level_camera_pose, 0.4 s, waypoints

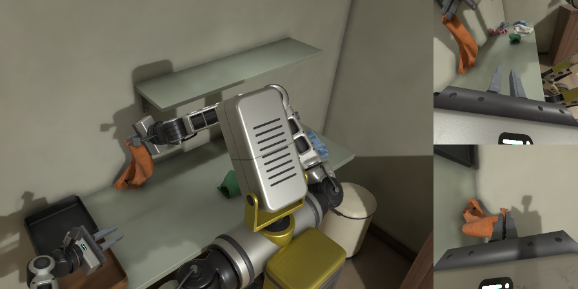R -272 670 909, -74 51 43, -43 -86 27, 4. L -277 776 625, 59 28 76, 65 40 -64, 17. Base. Camera 917, 0 60 80, 100 0 0
R432668477426551543457414527004 L431694406559528576565540436017 B500500500

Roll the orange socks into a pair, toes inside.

R440677472431559542451419531000 L431694406558528577565541436017
